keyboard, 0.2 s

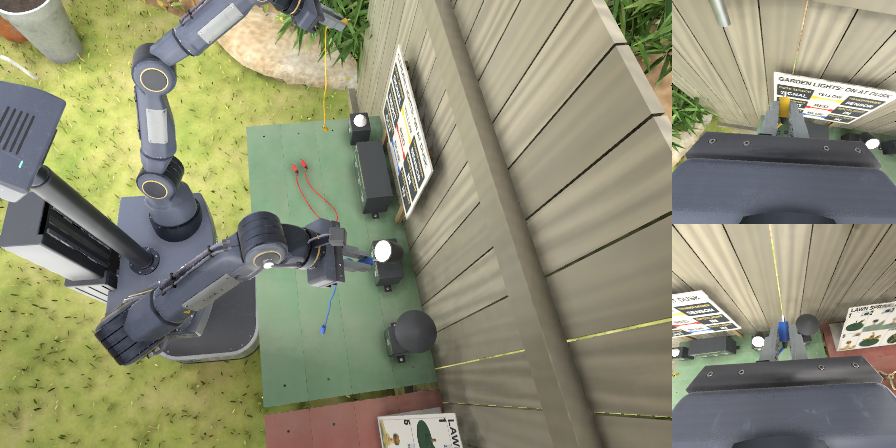R 84 735 233, 76 64 6, 8 0 -100, 14. L 40 731 848, 80 57 18, 22 0 -97, 14. Base. Camera 1315, 4 92 39, 100 -5 0

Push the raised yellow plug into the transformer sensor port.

R> d1 w1 x14 L> d1 f1 w1 x14
